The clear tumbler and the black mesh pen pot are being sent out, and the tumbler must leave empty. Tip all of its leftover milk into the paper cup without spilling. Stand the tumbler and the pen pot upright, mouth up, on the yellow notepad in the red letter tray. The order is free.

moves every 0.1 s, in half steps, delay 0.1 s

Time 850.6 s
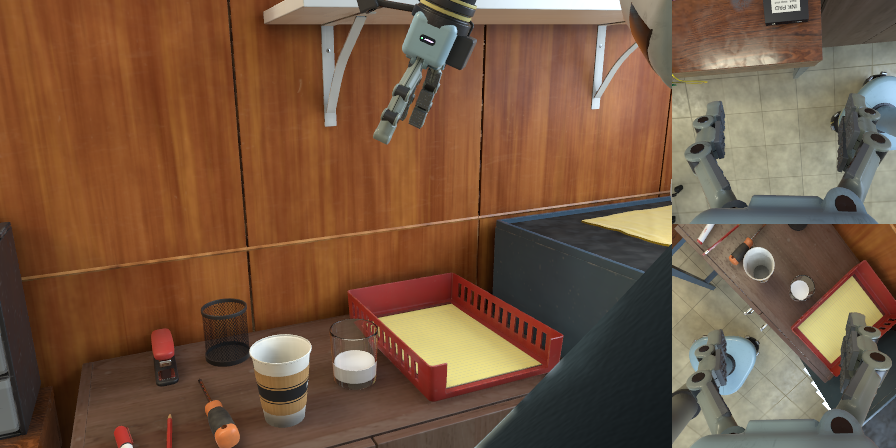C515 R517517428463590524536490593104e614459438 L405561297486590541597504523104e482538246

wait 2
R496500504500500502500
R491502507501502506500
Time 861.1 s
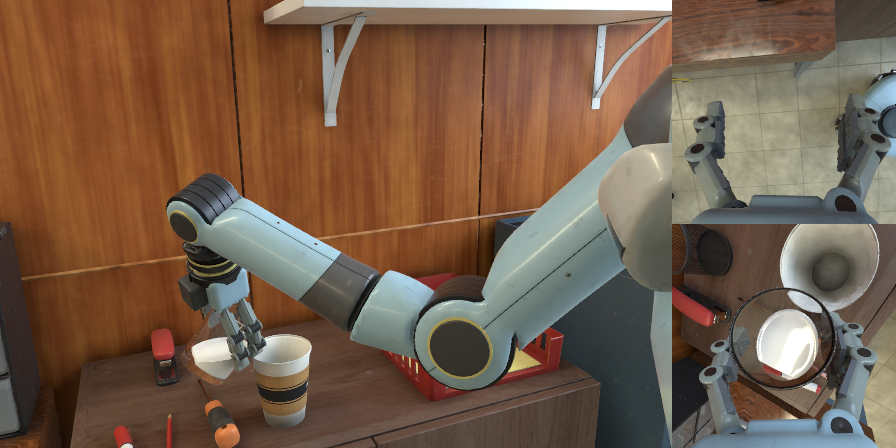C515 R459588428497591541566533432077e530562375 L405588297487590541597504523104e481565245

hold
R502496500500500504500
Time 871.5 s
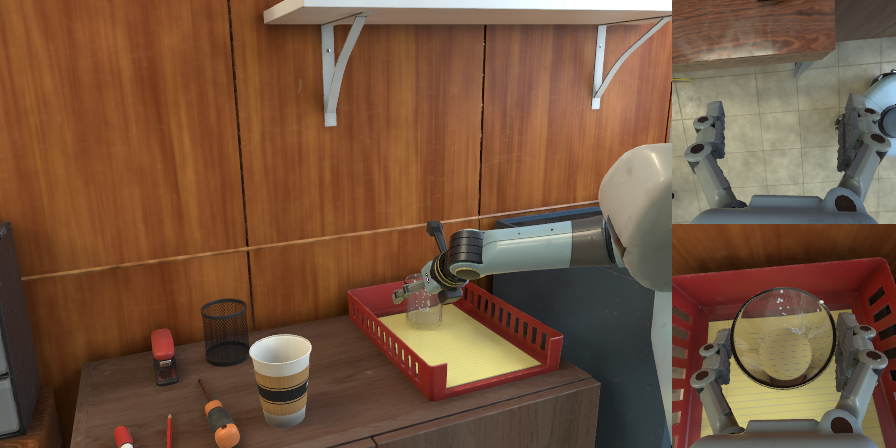C515 R539607510477561576596500529101e613549421 L405588297486590541597504523104e481565245

R503496492
R505490484
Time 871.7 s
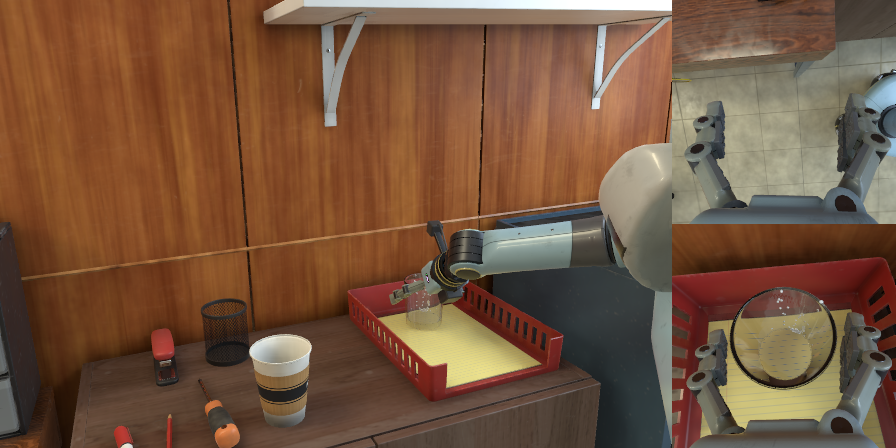C515 R539607510477561576596500529103e613549421 L405588297486590541597504523104e481565245

R511478471
R514468459
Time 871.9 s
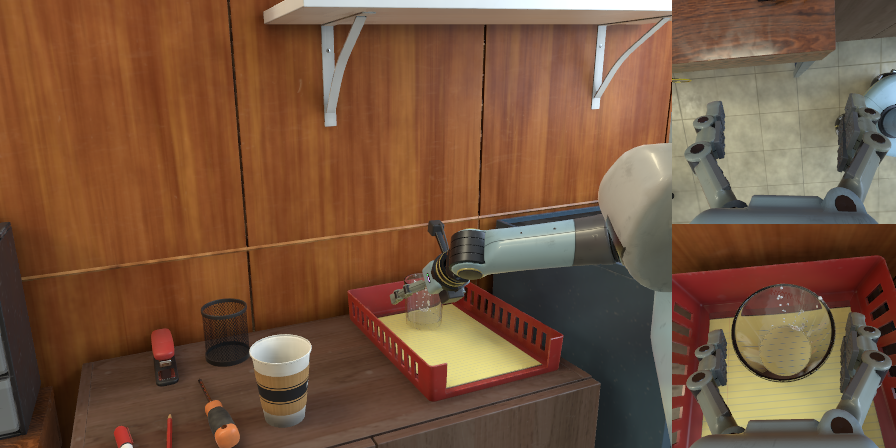C515 R539606508477561576596500529104e615548421 L405588297486590541597504523104e481565245

R517456447
R518450437
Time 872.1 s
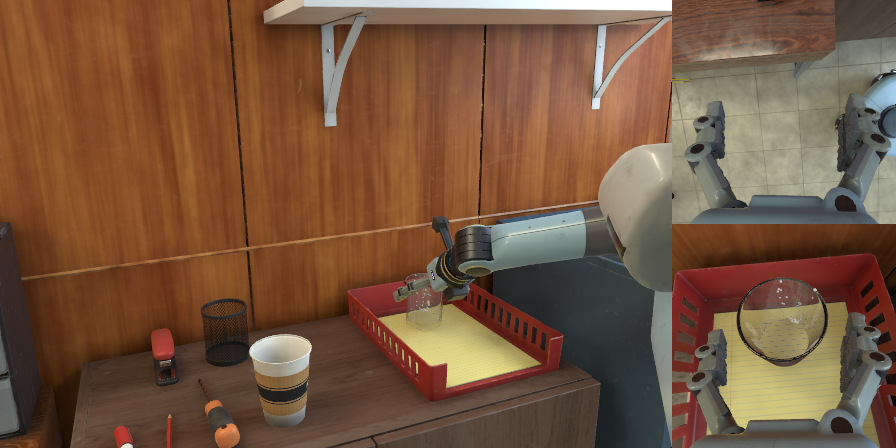C515 R541604505477561576596500529104e619542423 L405588297486590541597504523104e481565245

R502452436500496500500
R481460442498494500500
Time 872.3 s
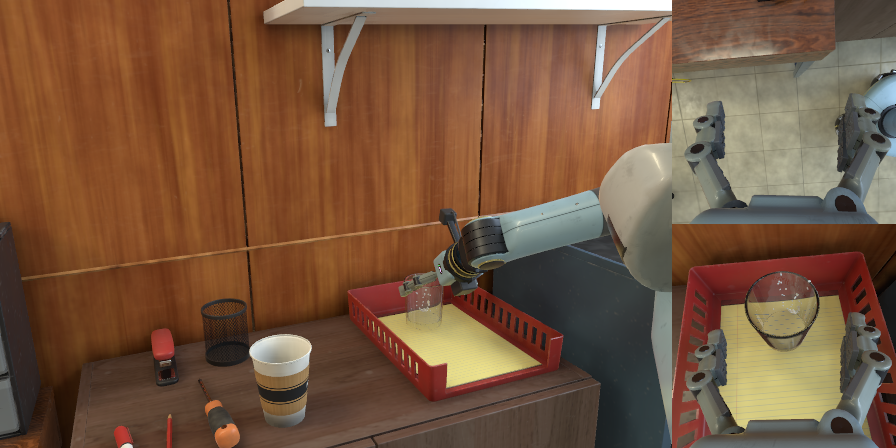C515 R542599499477561576596500529104e624530427 L405588297486590541597504523104e481565245

R456472454498492498500
R431480464498488500500
